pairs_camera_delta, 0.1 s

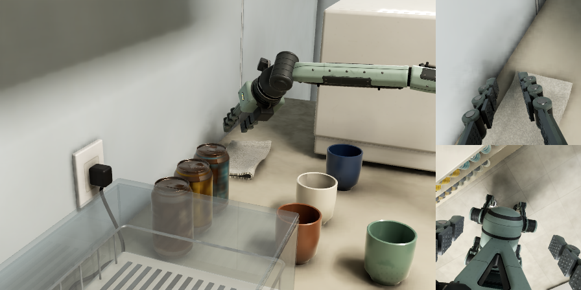R 704 -120 1044, -1 93 37, 92 -14 37, 116. L 45 -47 1259, -34 39 85, 93 2 36, 32. Camera 491, 1 -93 -37

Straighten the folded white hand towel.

R: position x=+0 y=+0 z=+0 | L: position x=+0 y=-5 z=-26 rotation rx=-2.3 ry=-10.6 rz=-8.6
